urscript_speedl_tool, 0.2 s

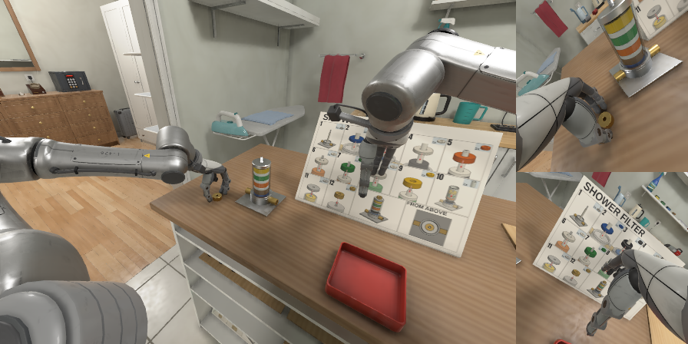R 253 238 408, 0 100 0, 58 0 81, 104, tips 9 -10 133, 25 112 135, 7 113 135, -11 113 131. L -138 383 556, 0 100 0, -58 0 -82, 42, tips 14 -22 134, 26 -80 135, 7 -80 135, -11 -44 70. Head 35 28. Camera 1282, 0 47 88, 100 0 0

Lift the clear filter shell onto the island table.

speedl(in_tool([0.000, 0.000, 0.000, 0.00, 0.00, 0.00]), a=5) # right
rq_move(0) # right
set_thumb([0.000, 0.000, 0.000]) # right
set_index([0.000, 0.000, 0.000]) # right
set_middle([0.000, 0.000, 0.000]) # right
set_ring([0.000, 0.000, 0.000]) # right
speedl(in_tool([-0.002, 0.000, -0.017, 0.00, 0.00, 0.00]), a=5) # left
rq_move(150) # left
set_thumb([-0.002, 0.005, 0.000]) # left
set_index([0.000, -0.008, 0.000]) # left
set_middle([0.000, 0.000, 0.000]) # left
set_ring([0.000, 0.000, 0.000]) # left
set_head([0.00, 0.00])
